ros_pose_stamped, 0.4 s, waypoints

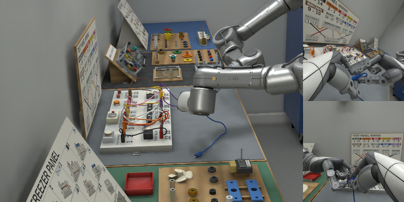R 545 166 146, 45 57 -69, 89 -21 40, 0, tips 17 40 135, 17 61 137, 7 49 68, -12 47 60. L 553 179 131, -48 -73 -49, -84 55 0, 9, tips 17 -32 123, 18 -68 123, 7 -47 72, -11 -45 63. Base. Camera 664 1783 734, 3 -94 -34, -100 -2 -5
right_pose: {position: {x: 0.5454, y: 0.1658, z: 0.1464}, orientation: {x: -0.676, y: -0.624, z: -0.387, w: 0.062}}
right_gripper: {position: 0.0000}
right_thumb: {thumb_x: 0.0167, thumb_y: 0.0397, thumb_z: 0.1347}
right_index: {index_x: 0.0170, index_y: 0.0610, index_z: 0.1370}
right_middle: {middle_x: 0.0068, middle_y: 0.0488, middle_z: 0.0677}
right_ring: {ring_x: -0.0115, ring_y: 0.0469, ring_z: 0.0601}
left_pose: {position: {x: 0.5527, y: 0.1792, z: 0.1311}, orientation: {x: 0.411, y: -0.758, z: 0.241, w: 0.446}}
left_gripper: {position: 0.0090}
left_thumb: {thumb_x: 0.0166, thumb_y: -0.0323, thumb_z: 0.1226}
left_index: {index_x: 0.0183, index_y: -0.0679, index_z: 0.1230}
left_middle: {middle_x: 0.0068, middle_y: -0.0471, middle_z: 0.0719}
left_ring: {ring_x: -0.0113, ring_y: -0.0451, ring_z: 0.0633}
base: {forward: 0.0000, left: 0.0000, turn_left: 0.000}

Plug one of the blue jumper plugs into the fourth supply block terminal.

right_pose: {position: {x: 0.5451, y: 0.1668, z: 0.1455}, orientation: {x: -0.676, y: -0.624, z: -0.387, w: 0.063}}
right_thumb: {thumb_x: 0.0220, thumb_y: 0.0785, thumb_z: 0.1153}
right_index: {index_x: 0.0263, index_y: 0.0184, index_z: 0.1136}
right_middle: {middle_x: 0.0068, middle_y: 0.0484, middle_z: 0.0682}
right_ring: {ring_x: -0.0116, ring_y: 0.0470, ring_z: 0.0601}
left_pose: {position: {x: 0.5527, y: 0.1787, z: 0.1316}, orientation: {x: 0.411, y: -0.758, z: 0.241, w: 0.445}}
left_gripper: {position: 0.0132}
left_thumb: {thumb_x: 0.0161, thumb_y: -0.0303, thumb_z: 0.1216}
left_index: {index_x: 0.0173, index_y: -0.0717, index_z: 0.1231}
left_middle: {middle_x: 0.0068, middle_y: -0.0472, middle_z: 0.0799}
left_ring: {ring_x: -0.0103, ring_y: -0.0441, ring_z: 0.0703}
